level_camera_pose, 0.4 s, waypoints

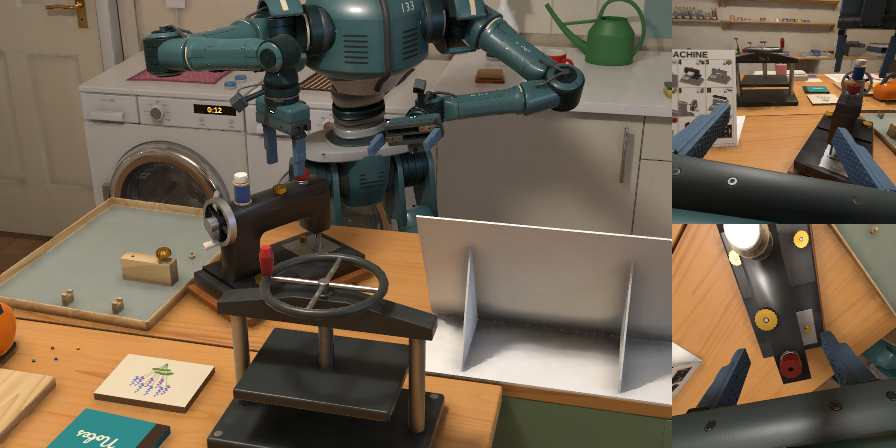R -112 639 1674, 1 100 0, -63 0 78, 76. L 110 659 1799, -37 6 -93, -90 21 38, 110. Base. Camera 888, -1 42 91, 100 3 0
R472660668501600500437500578076 L527665700463506407410521538110 B500500500

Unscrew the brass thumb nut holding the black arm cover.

R473677667500600500437500578069
